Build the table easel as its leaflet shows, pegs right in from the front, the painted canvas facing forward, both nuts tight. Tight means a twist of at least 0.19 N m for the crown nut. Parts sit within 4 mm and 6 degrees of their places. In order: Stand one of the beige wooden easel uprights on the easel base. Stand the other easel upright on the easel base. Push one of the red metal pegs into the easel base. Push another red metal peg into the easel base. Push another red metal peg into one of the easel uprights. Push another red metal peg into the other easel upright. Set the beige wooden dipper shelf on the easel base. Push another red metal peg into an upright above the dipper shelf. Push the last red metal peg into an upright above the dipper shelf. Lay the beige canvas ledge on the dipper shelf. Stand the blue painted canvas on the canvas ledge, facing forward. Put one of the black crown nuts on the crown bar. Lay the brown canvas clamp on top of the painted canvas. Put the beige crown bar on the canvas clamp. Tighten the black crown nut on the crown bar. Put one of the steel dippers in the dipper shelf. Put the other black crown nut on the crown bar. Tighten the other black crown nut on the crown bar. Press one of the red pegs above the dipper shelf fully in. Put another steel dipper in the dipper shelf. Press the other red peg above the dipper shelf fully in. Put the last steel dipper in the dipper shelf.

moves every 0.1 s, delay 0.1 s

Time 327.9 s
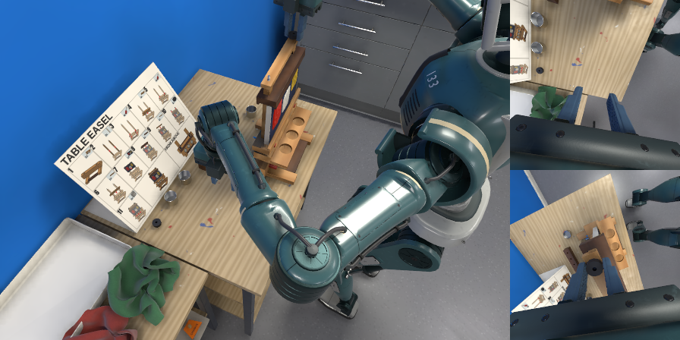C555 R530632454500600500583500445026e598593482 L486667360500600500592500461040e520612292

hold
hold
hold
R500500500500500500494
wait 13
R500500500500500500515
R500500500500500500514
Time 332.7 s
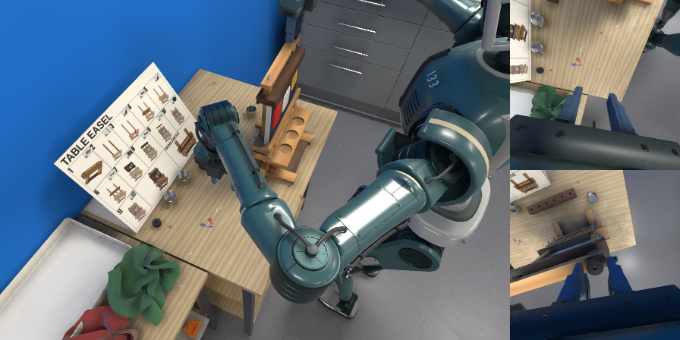C555 R530632454500600500544500590037e595600483 L486667360500600500592500461040e520612292

R500500500500470500500
R500500500500470500500
R500500500500469500500
R499500501500469500500
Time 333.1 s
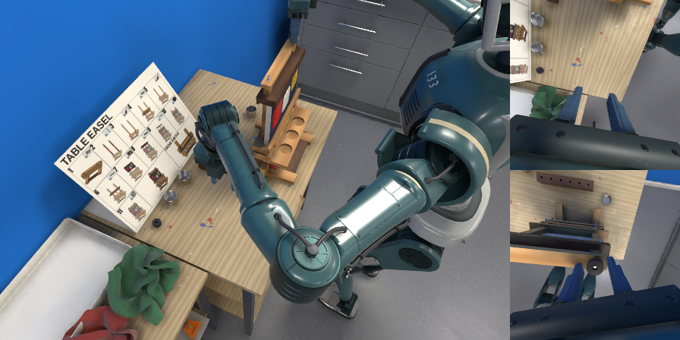C555 R530632454500600499493501600037e595602483 L486667360500600500592500461040e520612292

R499500501500469500500
R500500500500469500500
R501500499500469500500
R501500499500469500500
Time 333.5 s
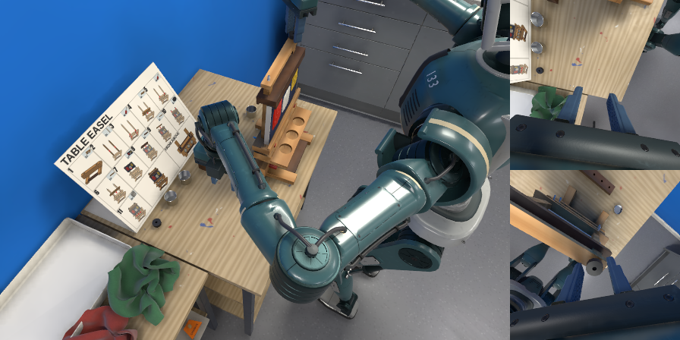C555 R530632454500600499454501589037e594603483 L486667360500600500592500461040e520612292

R500500500500469500500
R499500500500469500500
R500500500500476500500
hold
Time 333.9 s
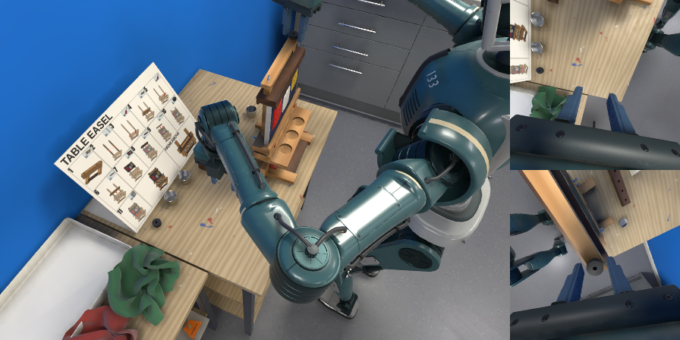C555 R530632454500600499418501557037e594604483 L486667360500600500592500461040e520612292

hold
R500500500500500500500
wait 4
R500500500500500500494
hold
hold
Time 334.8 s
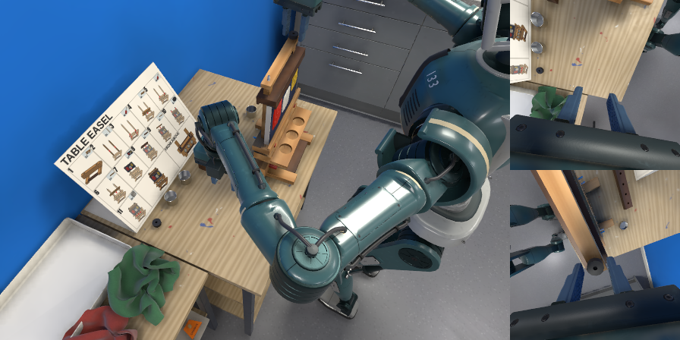C555 R530632454500600499417501555037e594604483 L486667360500600500592500461040e520612292

R500500500500500500494
hold
R500500500500500500494
hold
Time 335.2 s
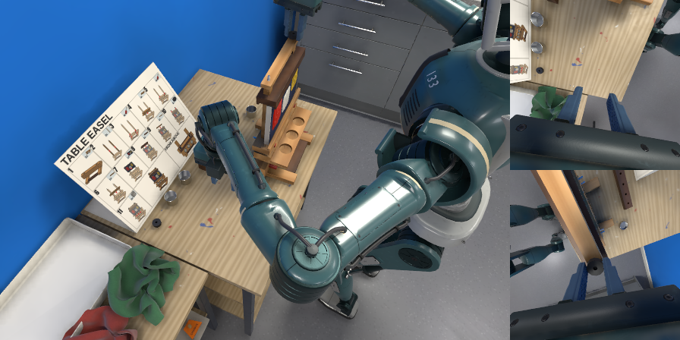C555 R530632454500600499417501555025e594604483 L486667360500600500592500461040e520612292

hold
hold
R500500500500500500494
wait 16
R500500500500503500500
R500500500500510500500
R500500500500514500500
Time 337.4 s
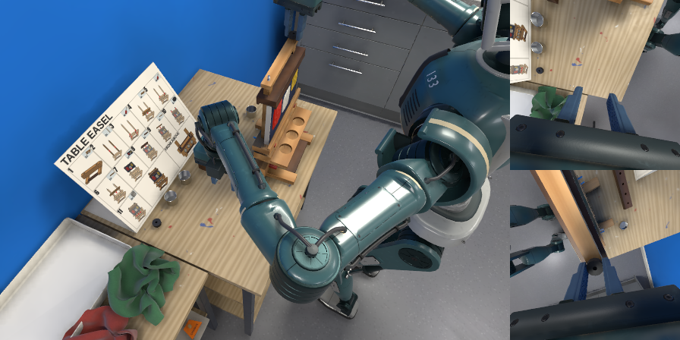C555 R530632454500600499418501557023e594604483 L486667360500600500592500461040e520612292

R500500500500515500500
R500500500500516500500
R500500500500516500500
R500500500500515500500
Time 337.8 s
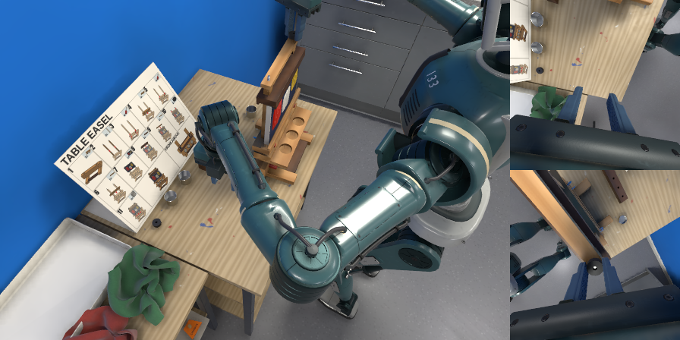C555 R530632454500600499432501574023e594604483 L486667360500600500592500461040e520612292

R500500500501515500500
R500500500501515500500
R500500500500515500500
R500500500500516500500
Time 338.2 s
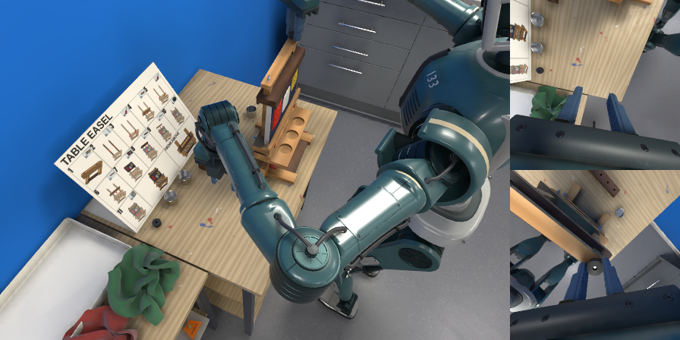C555 R530632454500600499453500588023e594604483 L486667360500600500592500461040e520612292

R500500500500516500500
R500500500500515500500
R500500500500515500500
R500500500500515500500
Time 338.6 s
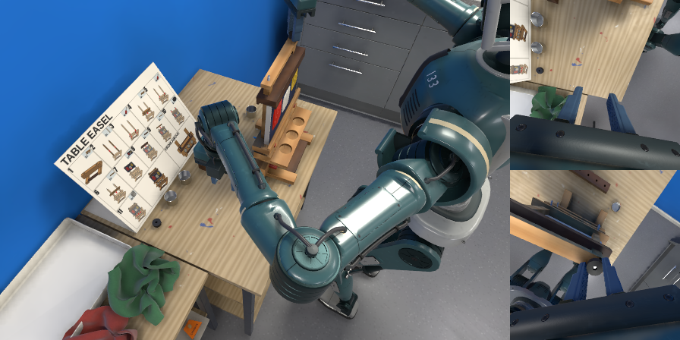C555 R530632454500600499472501596023e594605483 L486667360500600500592500461040e520612292

R500500500500515500500
R500500500500516500500
R500500500500516499500
R500500500500512499500
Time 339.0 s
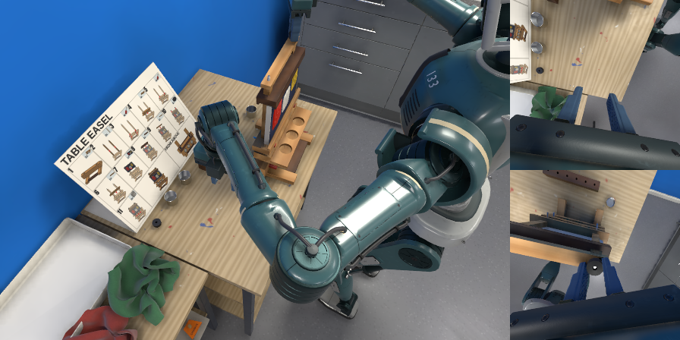C555 R530632454499600499499501600023e594605483 L486667360500600500592500461040e520612292

hold
hold
hold
R501500500500508500500
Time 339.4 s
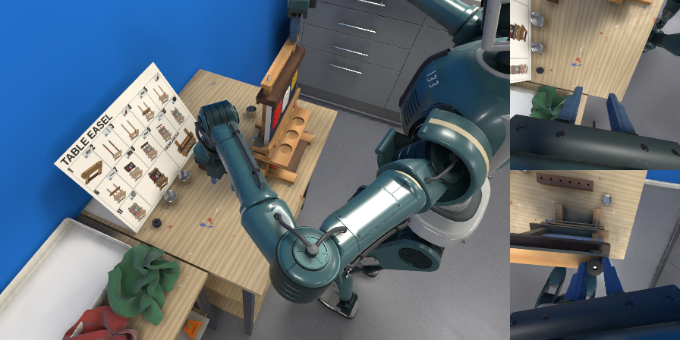C555 R529632454500600499506501600023e594605483 L486667360500600500592500461040e520612292

R501500500501523500500
R500500500501534500500
R500500500500537500500
R500500500500537500500
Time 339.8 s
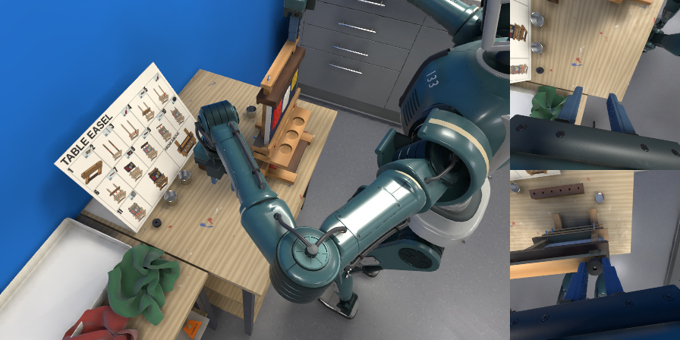C555 R530632454500600500535500594023e594605483 L486667360500600500592500461040e520612292

R500500500500537499500
R500500500500537499500
R500500500500537500500
R500500501501537500500
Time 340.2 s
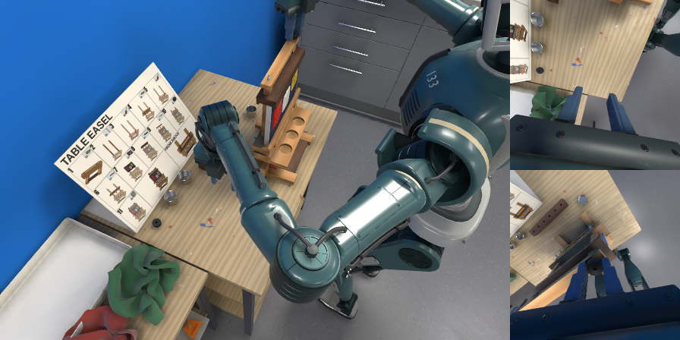C555 R529632454500600499579501561023e594605482 L486667360500600500592500461040e520612292

R500500501501537499500
R500500500500537499500
R500500500500537500500
R500500500500538500500
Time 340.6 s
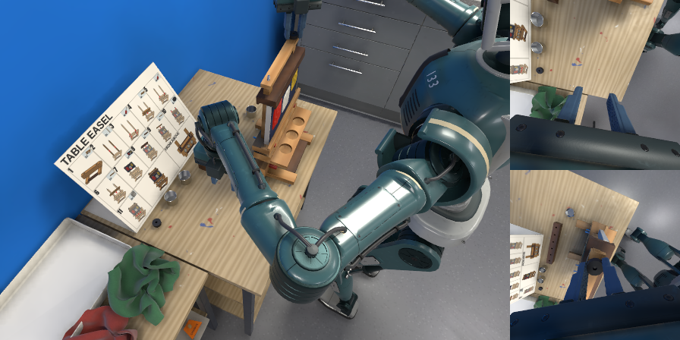C555 R529632454500600500600500503023e594605482 L486667360500600500592500461040e520612292

R500500500500538500500
R500500500500537500500
R500500500500528499500
R500500500500514499500
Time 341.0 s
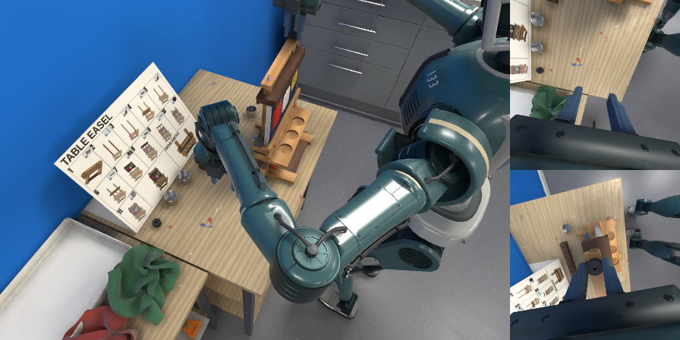C555 R529632454499600500589500455023e594605483 L486667360500600500592500461040e520612292

hold
hold
R500500500500500500515
R500500500500500500514
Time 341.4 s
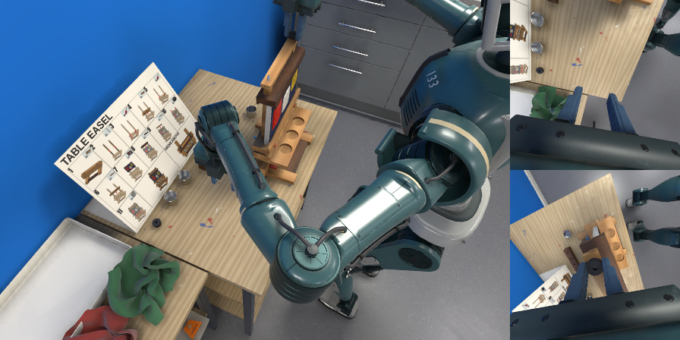C555 R529632454500600500583500445023e593605482 L486667360500600500592500461040e520612292

hold
hold
hold
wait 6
R500500500500493500500
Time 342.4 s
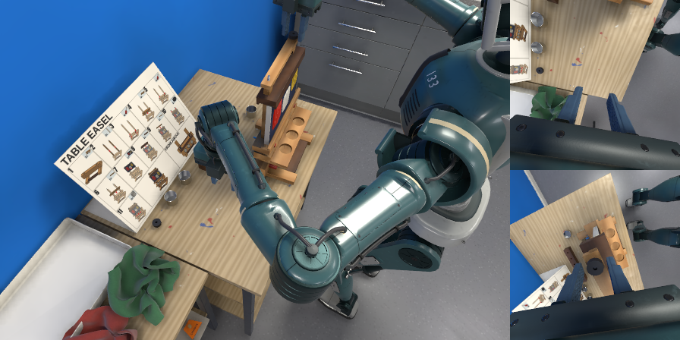C555 R529632454500600500583500445037e593605482 L486667360500600500592500461040e520612292

R500500500500481500500
R500500500500472500500
R500500500500469500500
R500500500500469500500
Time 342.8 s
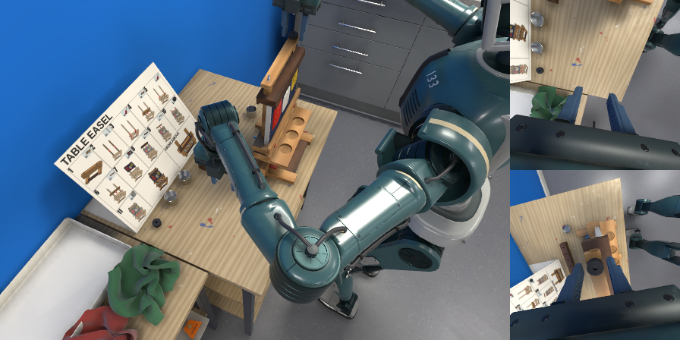C555 R529632454500600500594500466037e593605482 L486667360500600500592500461040e520612292

R500500500500469500500
R500500500500469500500
R500500500500470500500
R500500500500470500500
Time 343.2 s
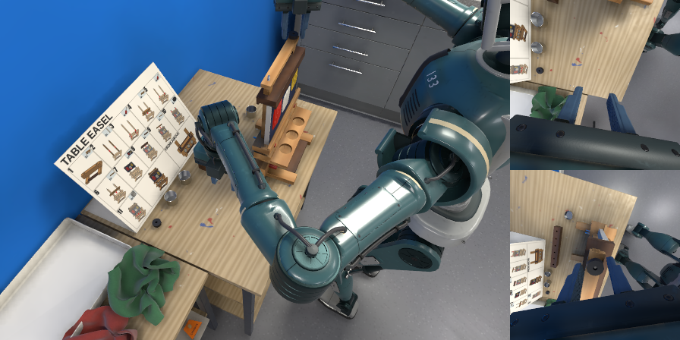C555 R529632454500600500599500513037e593606482 L486667360500600500592500461040e520612292

R500500500500469500500
R500500501500469500500
R500500501500469500500
R500500500500469500500
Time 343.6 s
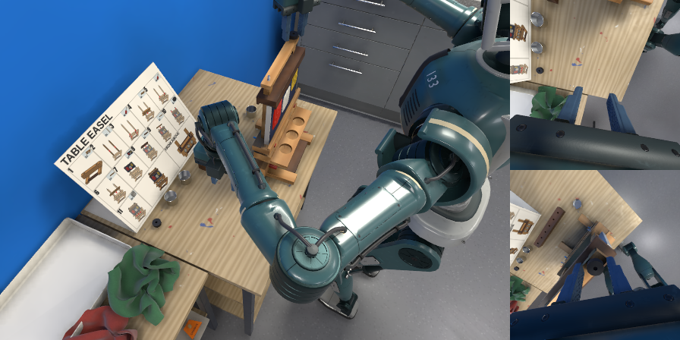C555 R529632454500600500583500556037e593607482 L486667360500600500592500461040e520612292

R500500500500469500500
R500500500500469500500
R500500500500469500500
R500500499500470500500
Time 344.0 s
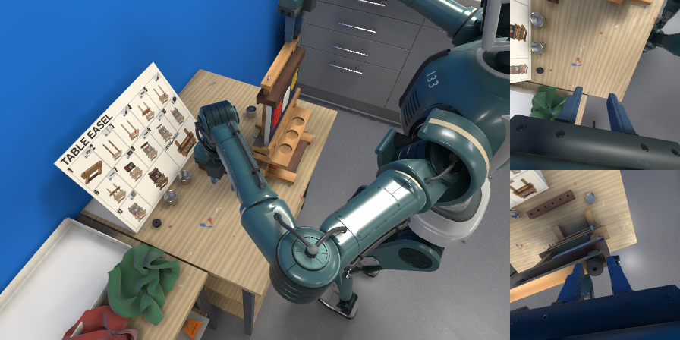C555 R529632454500600500549500587037e593608482 L486667360500600500592500461040e520612292

R500500499500470500500
R500500500500469500500
R500500500500469500500
R501500500500469500500
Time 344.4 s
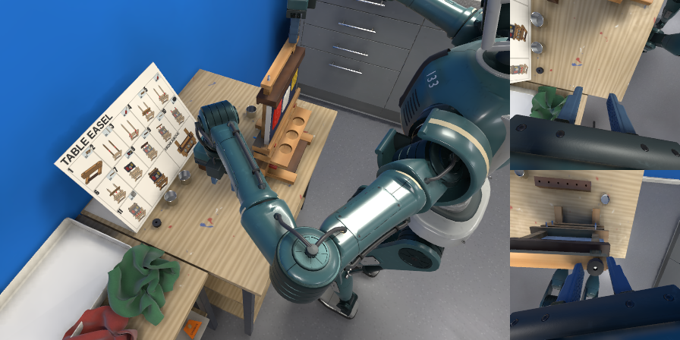C555 R529632454500600499499501600037e592608482 L486667360500600500592500461040e520612292

R500500500500469500500
R500500501500469500500
R500500500500469500500
R500500500500469500500
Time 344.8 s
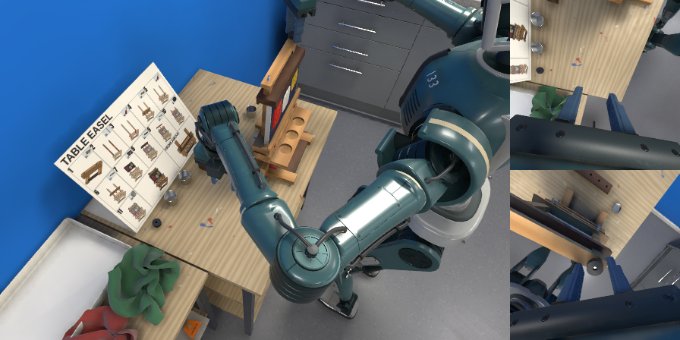C555 R530632454500600499459501591037e592609482 L486667360500600500592500461040e520612292

R500500500500470500500
R500500500500470500500
R499500500500476500500
R499500500500488500500
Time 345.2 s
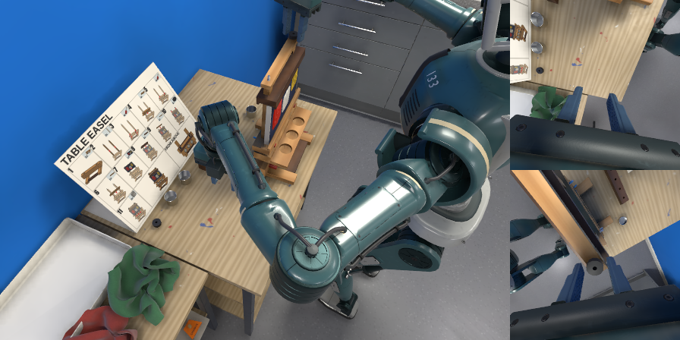C555 R530632454500600499423501564037e592609482 L486667360500600500592500461040e520612292

hold
hold
hold
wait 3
R500500500500500500494
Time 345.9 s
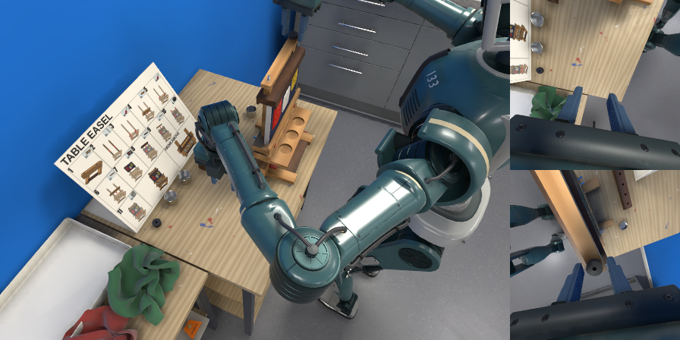C555 R529632454500600499417501555037e592609482 L486667360500600500592500461040e520612292

hold
R500500500500500500494
hold
R500500500500500500494
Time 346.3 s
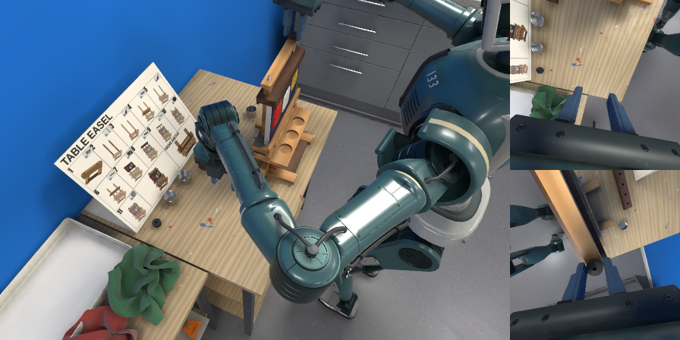C555 R529632454500600499417501555027e592609482 L486667360500600500592500461040e520612292

hold
R500500500500500500494
hold
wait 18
R500500500500509500500
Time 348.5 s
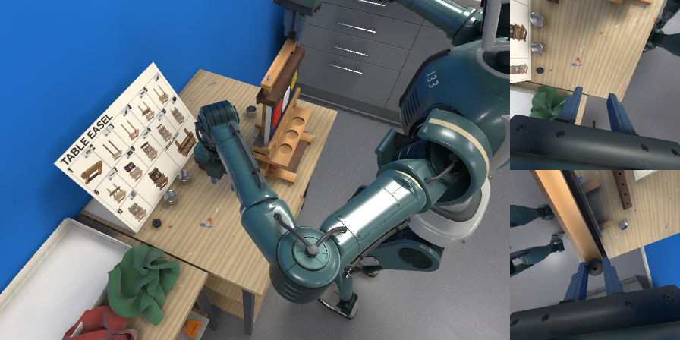C555 R530632454500600499417501555023e592609482 L486667360500600500592500461040e520612292

R500500500500525500500
R500500500500536500500
R501500500500539500500
R501500500500540499500
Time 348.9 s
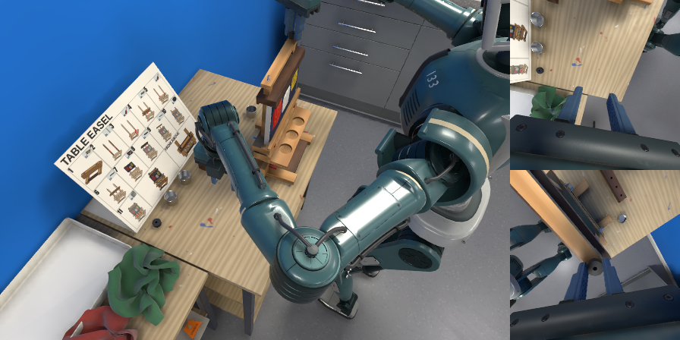C555 R529632454500600499438501579023e592609482 L486667360500600500592500461040e520612292

R500500500500540499500
R500500500500540499500
R500500500500540500500
R500500500501540500500
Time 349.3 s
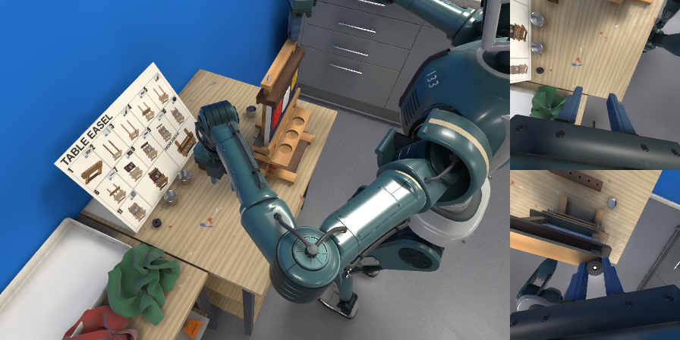C555 R529632454500600499493501600023e591610481 L486667360500600500592500461040e520612292

R500500500501540499500
R500501500500540500500
R501501500500540500500
R500500500500540500500
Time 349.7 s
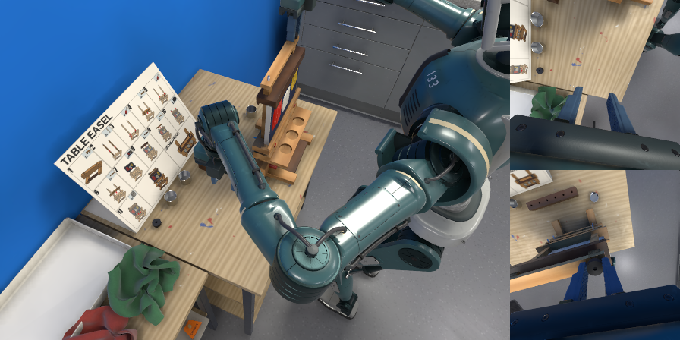C555 R529632454500600499551501586023e591610481 L486667360500600500592500461040e520612292

R500500500500539500500
R500500500500539499500
R500500500500540499500
R500500500500540499500
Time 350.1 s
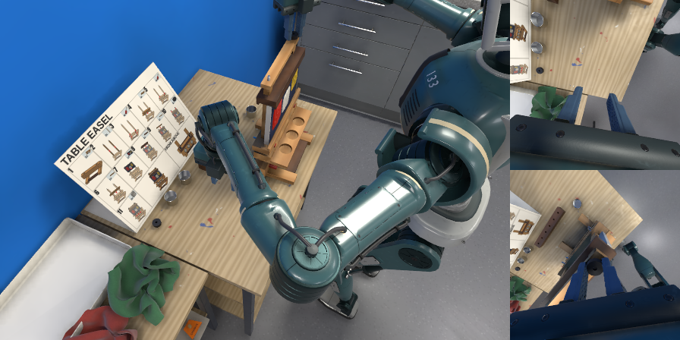C555 R529632454500600499590501543023e591610481 L486667360500600500592500461040e520612292

R500501500501540500500
R500501500501540500500
R500500500500540499500
R500500500500540499500
